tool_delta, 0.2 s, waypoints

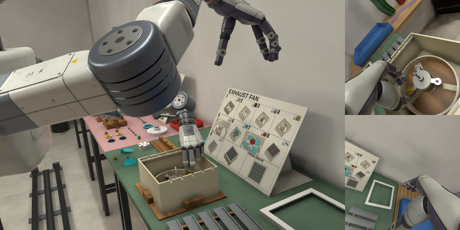R 154 86 677, 0 100 0, 98 0 17, 96, tips 15 -12 123, 21 106 124, 4 106 125, -13 107 122, -28 104 102. L 16 464 911, 2 100 -4, -9 4 100, 29, tips 15 -25 124, 23 -69 125, 6 -69 125, -10 -41 66, -21 -40 58. Base. Camera 1346, -2 29 96, 100 8 0

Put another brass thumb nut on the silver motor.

R501500500t500500500 L501500499500500501501t499500500i500500500m501500500r500500500l500501501 B500500500
